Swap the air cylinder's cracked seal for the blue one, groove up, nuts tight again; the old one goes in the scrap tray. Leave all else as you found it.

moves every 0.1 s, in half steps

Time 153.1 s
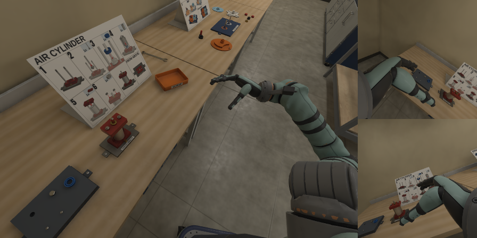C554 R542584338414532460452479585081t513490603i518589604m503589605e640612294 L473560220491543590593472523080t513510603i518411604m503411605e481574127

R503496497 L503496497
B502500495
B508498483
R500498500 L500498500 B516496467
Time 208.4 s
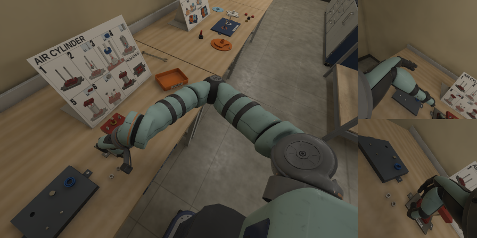C554 R460621303498600499404499528018t514518591i514561592m505536562e539587347 L434560250494543590594472520080t513510603i518411604m503411605e440568153

R493430569489518514500
R491450583484524518500
R489466588485524520500
R490478577488522518500
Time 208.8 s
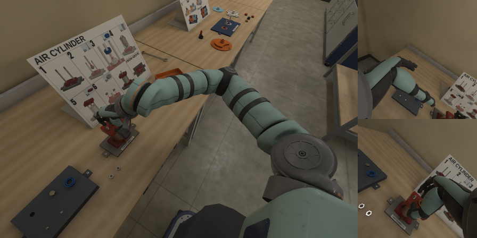C554 R457609320486598490410491543018t514518591i514561591m505536562e548584351 L434560250494543590594472520080t513510603i518411604m503411605e440568153

R492482561489518516500
R496488535493512510500
R499494513
hold
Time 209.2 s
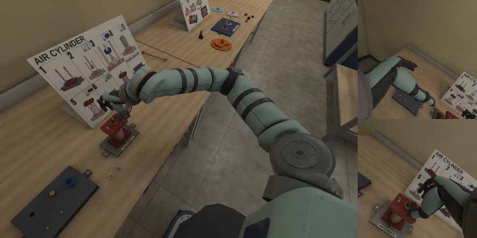C554 R456607329477597487415487551018t514518591i514561591m505536562e552584353 L434560250494543590594472520080t513510603i518411604m503411605e440568153

hold
hold
Rt500499502i500502503m500500502
Rt501494508i500509510m499502513
Rt501483513i501519513m498517532
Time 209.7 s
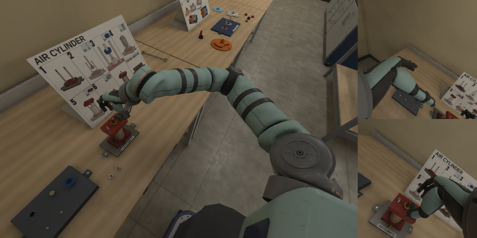C554 R456607329477597487415487551025t514515596i513567599m505536571e552584353 L434560250494543590594472520080t513510603i518411604m503411605e440568153

Rt501476510i502521509m498537539
Rt499478504i504516503m499545528
Rt498487500m500536511
Ri502504499m500521501
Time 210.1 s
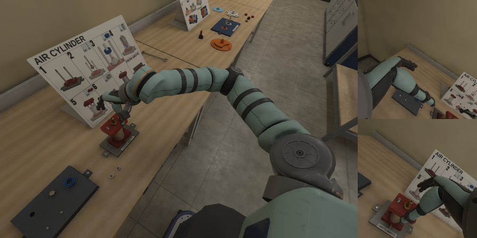C554 R456607329477597487415487551080t514491604i517587605m503580606e552584353 L434560250494543590594472520080t513510603i518411604m503411605e440568153

Rm500510499
hold
hold
R501518497t500505501i500496500m500494500
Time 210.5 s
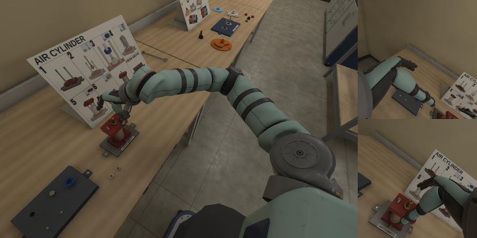C554 R456607329477597487415487551081t513490603i517587605m503589605e552584353 L434560250494543590594472520080t513510603i518411604m503411605e440568153

R501538497t500510501m500489500
R502544499t500508501m500495500
R502542499t500505500i501501499m500495500
R504534498500498500500t500502500i501502499
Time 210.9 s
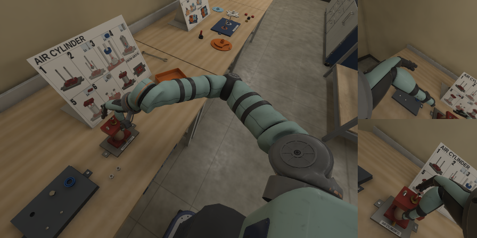C554 R456617328477597487415487551068t513499605i517579607m503580605e553590352 L434560250494543590594472520080t513510603i518411604m503411605e440568153

R504522498i501504499
R502510499500500500500t500506500i500504499
Rt500501500i500506498
Rt500499500i500502499
Rt500501500i500502499m500497500
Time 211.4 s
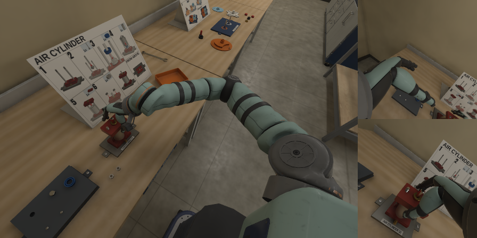C554 R456620328478597487415487551066t513501605i518580607m503579605e554592352 L434560250494543590594472520080t513510603i518411604m503411605e440568153

Rt500504500i500502499m500495500
Ri500503498m500495500
Rt500504500i500503498m500495500
Rt500504500i500508498m500495500
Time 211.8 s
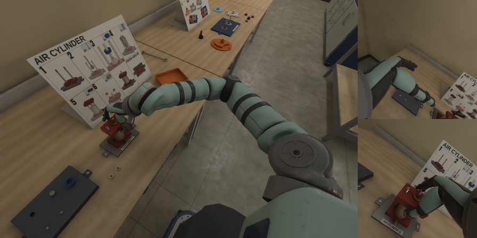C554 R456620328478597487415487551058t513506605i517579607m503572605e554592352 L434560250494543590594472520080t513510603i518411604m503411605e440568153

Rt500504500m500495500
Rt500504500m500495500
Rt500504500m500498500
Rt500499500
Rt500508499i500494501m500497499
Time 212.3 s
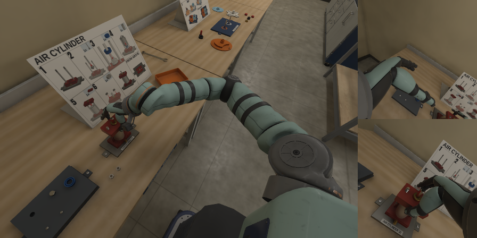C554 R456620328478597487415487551057t513509605i518587605m504570605e554592352 L434560250494543590594472520080t513510603i518411604m503411605e440568153

Rt501517498i500489503m500494499
Rt501522497i500486503m500492499
Rt501519497
Rt501519497i500492501m500488498
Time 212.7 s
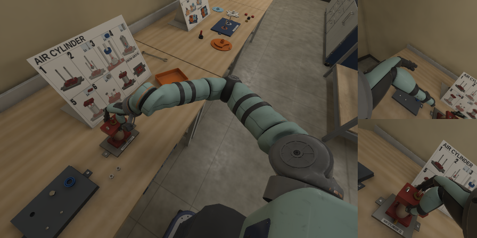C554 R456620328478597487415487551047t513513605i518574608m503571606e554592352 L434560250493543590594472520080t513510603i518411604m503411605e440568153

R500494500t501519496i500495500m500487497
R500476500
R500454500
R502442499t501520496i500498500
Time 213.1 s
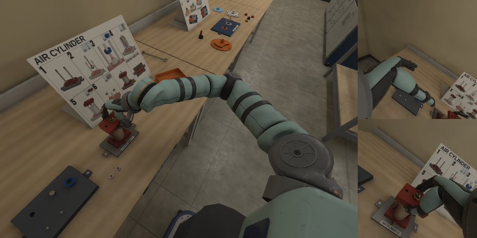C554 R456614328478597487415487551046t513512605i518571608m503570605e553589352 L434560250494543590594472520080t513510603i518411604m503411605e440568153

R503440501
R505444507
R514450516
R533474540
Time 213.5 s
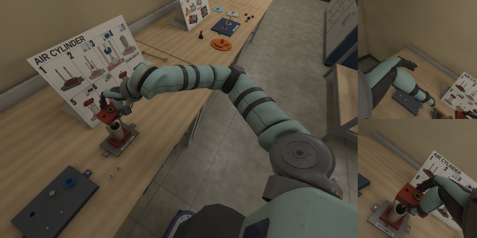C554 R458604331478597487415487551046t513513604i517572608m503570605e554583353 L434560250494543590594472520080t513510603i518411604m503411605e440568153

R553500564
R560514576
R560520576
R556534572
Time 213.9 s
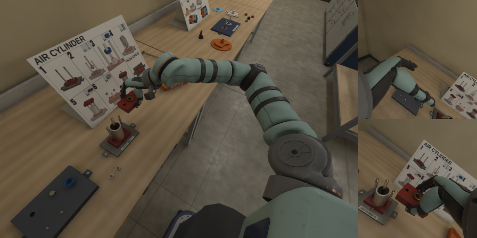C554 R470608347477596487415487551046t513513604i517572608m503570605e570581356 L435560250494543590594472520080t513510603i518411604m503411605e440568153

R547552562
R537568549
R530580537
R524586529
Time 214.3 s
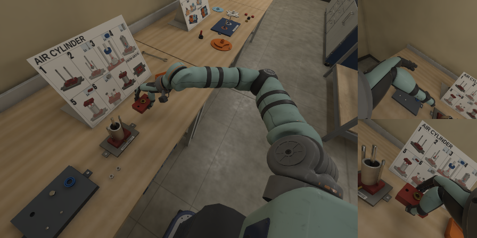C554 R478625358478597487415487551046t513513604i517572608m503570605e582585355 L434560250494543590594472520080t513510603i518411604m503411605e440568153

R521586523
R514574511
R506556504t499519496m501487497
R502538499
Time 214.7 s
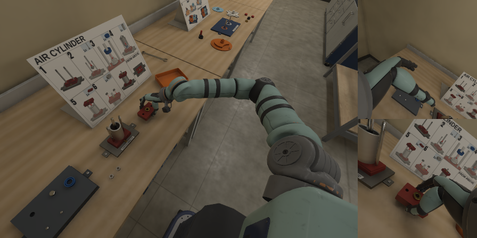C554 R480640361478597486415487551046t513513604i517572608m503570605e584593353 L434560250494543590594472520080t513510603i518411604m503411605e440568153

R503524497
R501508497
hold
hold
hold
